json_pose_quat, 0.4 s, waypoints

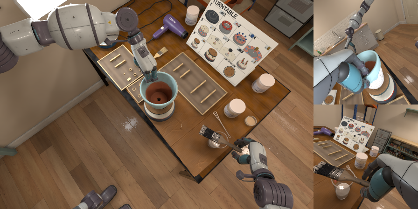R 821 -226 891, 0 30 -95, 97 24 8, 24, tips 22 37 153, 33 82 155, 9 81 154. L 742 273 996, -1 -14 -99, 8 99 -14, 0, tips 21 -47 152, 34 -66 154, 10 -66 153. Base. Camera 513 -40 1695, 22 26 -94, 73 -68 -1
{"right": {"position": [0.821, -0.226, 0.891], "rotation": [0.092, -0.603, -0.783, -0.123], "gripper": 0.024, "thumb": [0.022, 0.037, 0.153], "index": [0.033, 0.082, 0.155], "middle": [0.009, 0.081, 0.154]}, "left": {"position": [0.742, 0.273, 0.996], "rotation": [0.004, -0.042, -0.997, 0.070], "gripper": 0.000, "thumb": [0.021, -0.047, 0.152], "index": [0.034, -0.066, 0.154], "middle": [0.010, -0.066, 0.153]}, "base": [0.000, 0.000, 0.000]}

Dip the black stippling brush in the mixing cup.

{"right": {"gripper": 0.032, "thumb": [0.021, 0.032, 0.154], "index": [0.033, 0.085, 0.155], "middle": [0.009, 0.085, 0.155]}, "left": {"position": [0.742, 0.274, 0.995], "rotation": [0.004, -0.044, -0.997, 0.068], "thumb": [0.023, -0.073, 0.141], "index": [0.031, -0.053, 0.148], "middle": [0.008, -0.054, 0.146]}}
